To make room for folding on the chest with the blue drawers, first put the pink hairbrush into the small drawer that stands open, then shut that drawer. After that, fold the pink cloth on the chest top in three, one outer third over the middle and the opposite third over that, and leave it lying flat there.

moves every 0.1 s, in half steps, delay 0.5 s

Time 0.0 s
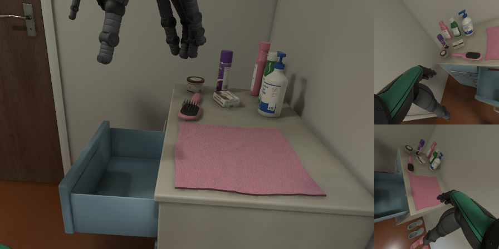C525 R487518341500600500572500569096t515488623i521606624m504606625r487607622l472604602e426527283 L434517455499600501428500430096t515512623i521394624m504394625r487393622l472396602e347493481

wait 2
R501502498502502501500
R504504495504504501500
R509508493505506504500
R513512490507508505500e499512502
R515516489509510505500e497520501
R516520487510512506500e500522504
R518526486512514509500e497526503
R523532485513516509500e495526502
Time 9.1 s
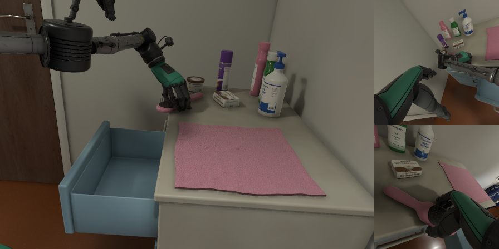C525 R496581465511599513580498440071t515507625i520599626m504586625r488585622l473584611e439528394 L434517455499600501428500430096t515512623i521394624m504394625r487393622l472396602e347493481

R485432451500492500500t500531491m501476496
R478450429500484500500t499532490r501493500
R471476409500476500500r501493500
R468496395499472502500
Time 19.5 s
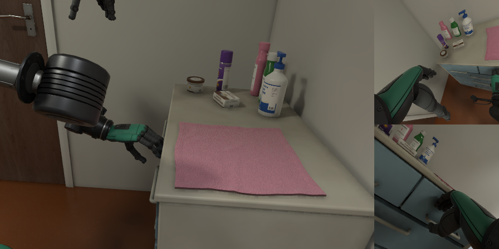C525 R482606420557582499582443499043t515517624i521576626m504573625r487577622l473579609e457538351 L434517455500600501428500430096t515512623i521394624m504394625r487393622l472396602e347494481

R498496499t500502500i500498500m500506502r500498500l500498500
R477484500t500507499i500496499m500503501
R463456501501498509500t501511499i500494499m500499500l500498500
R461422500500498517500t500501500i501500500m501500500
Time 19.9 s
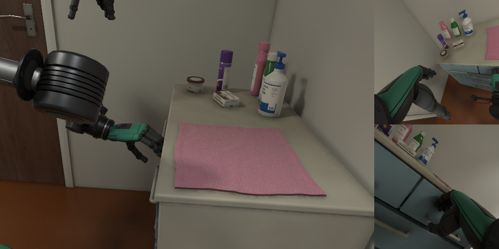C525 R483605420558581499581442498041t515517624i521576626m504570624r487577622l473579609e458537352 L434517455500600501428500430096t515512623i521394624m504394625r487393622l472396602e347494481

R476396501501500526500t500497501i500502501m500501500e511444461
R491384501500500532500e509436454 L498498499
R510384497501500537500i500501500e505440442
R528390487501498537500e499448435
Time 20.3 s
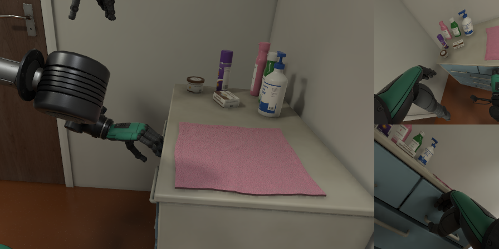C525 R480603420557582499582443498038t515521624i521573625m504574625r487575622l473578609e458536351 L435517455499600501428500431096t515512623i521394624m504394625r487393622l472396602e347494481

R555412474501498530500e494460433
R580448460500500522500e490476432 L498498499
R597476449499500515500
R604488446500500511500
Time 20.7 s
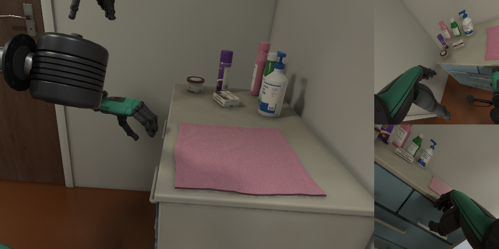C525 R476585420544590499590456498039t515520624i521574626m504574625r488575622l473577609e460527344 L434517455500600501428500430096t515512623i521394624m504394625r487393622l472396602e347493481

R604494446501498509500
R604496446502498507500
R604496446502500507500
R604496446502500507500e495494485
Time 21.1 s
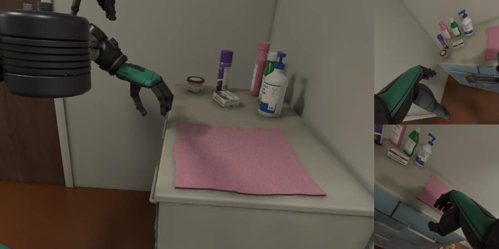C525 R485569415523597500597477498039t515520625i521574625m504574625r488575622l473577609e459519330 L435517455499600501428500430096t515512623i521394624m504394625r487393622l472396602e347494480

R606498447499500508500
R606496447500500506500
R604496446500500506500
R604496446502500507500
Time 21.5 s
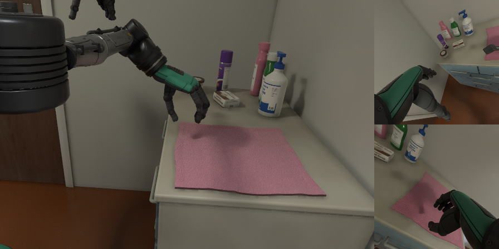C525 R507567404516599500599484499039t515520625i521574625m504574625r488575622l473577609e456519320 L434517455499600501428500430096t515512623i521394624m504394625r487393622l472396602e347494481

R603498450501500509500
R599498450499500508500
R585498458e514496557 L500500500
R566498468499500502500e511496556
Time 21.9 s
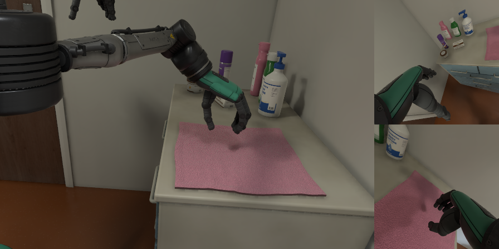C525 R528566393509600500600491499039t515520625i521574625m504574625r488575622l473577609e455518318 L434517455499600501428500430096t515512623i521394624m504394625r487393622l472396602e347494481

R541498482499500502500e504498545
R516502491
hold
hold
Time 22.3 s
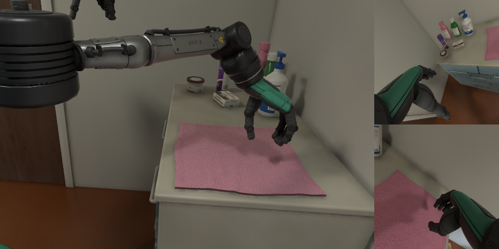C525 R549566382502600500600498500039t515520625i521574625m504574625r488575622l473577609e458519326 L434517455499600501428500430096t515512623i521394624m504394625r487393622l472396602e347494481

R499500502
R499498502 L500500500
L500506500e510518502
L500512500e515534506
